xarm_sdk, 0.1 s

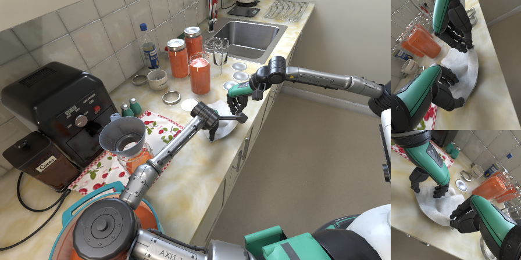R 585 74 54, -1 -1 -100, 71 71 -1, 0, tips 15 37 125, 22 52 126, 4 51 125, -13 47 122, -28 49 109. L 542 183 16, 0 0 -100, -94 34 0, 41, tips 14 -18 125, 21 -75 125, 4 -74 125, -13 -75 122, -28 -77 109. Camera 99 322 576, 64 -11 -76, -25 -97 -7
right.set_servo_cartesian([585.3, 74.1, 53.9, -179.4, -0.1, 135.0])
right.set_gripper_position(0)
right.move_thumb(14.9, 37.4, 125.2)
right.move_index(22.4, 51.7, 125.9)
right.move_middle(3.9, 51.3, 125.5)
right.move_ring(-12.5, 47.1, 122.1)
right.move_little(-27.9, 49.4, 109.4)
left.set_servo_cartesian([542.0, 183.3, 16.3, -180.0, 0.1, -109.6])
left.set_gripper_position(366)
left.move_thumb(14.5, -18.3, 124.5)
left.move_index(20.8, -74.7, 125.1)
left.move_middle(4.1, -74.4, 125.1)
left.move_ring(-12.6, -75.4, 121.7)
left.move_little(-27.7, -77.4, 109.2)

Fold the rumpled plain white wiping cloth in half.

right.set_servo_cartesian([586.1, 74.2, 53.7, -179.3, -0.2, 135.0])
right.move_thumb(16.9, 57.3, 118.2)
right.move_index(20.2, 39.5, 120.8)
right.move_middle(4.4, 45.4, 122.6)
right.move_ring(-12.5, 47.4, 122.0)
right.move_little(-27.8, 50.1, 109.4)
left.set_servo_cartesian([542.9, 182.7, 11.9, -180.3, 0.1, -109.7])
left.set_gripper_position(286)
left.move_thumb(15.5, -24.3, 124.5)
left.move_index(20.8, -70.7, 125.1)
left.move_middle(4.1, -69.4, 125.1)
left.move_ring(-12.6, -70.5, 121.7)
left.move_little(-27.7, -72.4, 109.2)
